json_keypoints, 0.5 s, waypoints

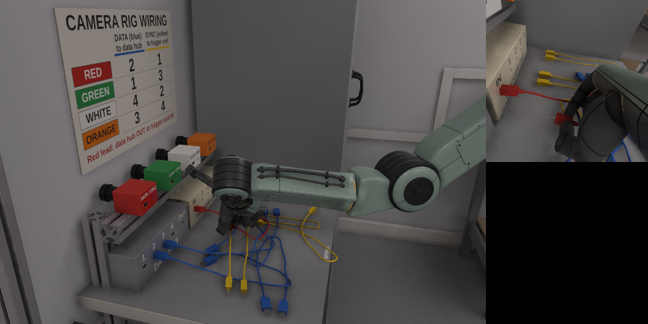R 679 314 31, 39 -3 -92, -3 -100 2, 1, tips 22 41 128, 25 68 131, 8 53 76, -13 51 68. Camera 197 963 512, 53 -77 -36, -83 -56 0
{"arm": {"points": [632.4, 317.5, 141.7, 679.3, 323.8, 30.9, 678.7, 303.3, 31.4], "thumb": [21.8, 41.1, 128.1], "index": [24.6, 68.1, 130.5], "middle": [8.0, 53.3, 75.8], "ring": [-13.3, 50.6, 67.6]}}

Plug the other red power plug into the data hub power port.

{"arm": {"points": [680.6, 333.0, 157.6, 724.1, 367.8, 50.8, 728.0, 348.4, 48.0], "thumb": [23.3, 51.0, 123.6], "index": [26.4, 58.5, 124.9], "middle": [8.0, 53.4, 75.7], "ring": [-13.3, 50.7, 67.5]}}
